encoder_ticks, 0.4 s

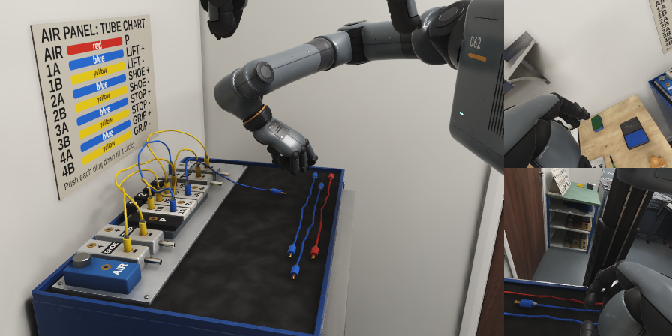R joints 45 75 -54 115 110 -108 -88, 380 -309 91, -14 -38 -92, -85 52 -9, 7, tips 17 30 107, 25 63 109, 6 44 75, -13 40 67. L joints 71 128 -44 114 -63 73 -164, 421 331 441, 0 0 -100, -100 0 0, 96, tips 17 13 122, 29 -106 123, 6 -107 125, -18 -107 121. Torso joints 796. Base. Camera 460 652 453, 1 -94 -35, -100 -1 0
2562,2898,1438,3359,3294,822,1049,7,17,30,107,25,63,109,6,44,75,-13,40,67,2856,3505,1545,3343,1328,2875,177,96,17,13,122,29,-106,123,6,-107,125,-18,-107,121,796,0,0,2048

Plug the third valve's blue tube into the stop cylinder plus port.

2556,2906,1447,3345,3307,836,1068,7,17,30,108,25,63,109,6,44,75,-13,40,67,2856,3504,1546,3343,1327,2876,178,96,17,13,122,29,-106,123,6,-107,125,-18,-107,121,796,0,0,2048
